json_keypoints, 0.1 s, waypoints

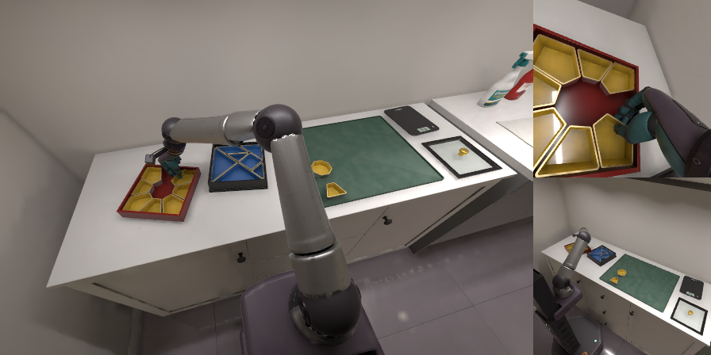R 598 350 34, -14 -13 -98, 64 74 -19, 2, tips 15 37 124, 23 54 126, 6 54 125, -10 43 56, -22 41 51. Base. Camera 17 137 651, 62 -15 -77, -23 -97 0
{"arm": {"points": [614.8, 365.1, 151.9, 590.8, 341.5, 36.2, 604.8, 357.7, 32.1], "thumb": [14.6, 37.2, 124.4], "index": [23.1, 54.3, 125.9], "middle": [5.7, 53.7, 125.3], "ring": [-10.3, 42.9, 55.8], "little": [-21.8, 41.4, 50.9]}, "base": [0.0, 0.0, 0.000]}

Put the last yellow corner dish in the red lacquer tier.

{"arm": {"points": [615.8, 364.5, 151.6, 586.1, 335.7, 37.4, 610.6, 363.4, 30.3], "thumb": [15.1, 30.2, 124.4], "index": [23.1, 63.4, 125.9], "middle": [5.9, 64.0, 124.9], "ring": [-10.3, 40.7, 60.4], "little": [-21.3, 39.3, 54.5]}, "base": [-0.1, 0.2, 0.000]}
